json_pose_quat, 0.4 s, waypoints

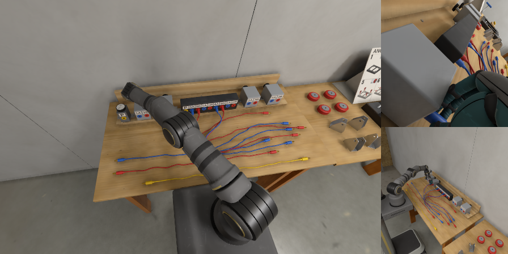R 548 200 906, 4 0 -100, -4 -100 0, 8, tips 10 27 104, 20 47 106, 6 49 105. Base. Head -9 55. Camera 10 148 1553, 57 -9 -82, -15 -99 0
{"arm": {"position": [0.548, 0.200, 0.906], "rotation": [0.000, 1.000, -0.020, 0.019], "gripper": 0.008, "thumb": [0.010, 0.027, 0.104], "index": [0.020, 0.047, 0.106], "middle": [0.006, 0.049, 0.105]}, "base": [0.000, 0.000, 0.000], "head": [-0.151, 0.958]}

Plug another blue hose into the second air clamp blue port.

{"arm": {"position": [0.527, 0.203, 0.904], "rotation": [-0.009, 0.995, -0.075, 0.058], "gripper": 0.012, "thumb": [0.010, 0.026, 0.104], "index": [0.020, 0.050, 0.106], "middle": [0.005, 0.050, 0.105]}, "base": [0.001, 0.000, 0.000], "head": [-0.150, 0.958]}
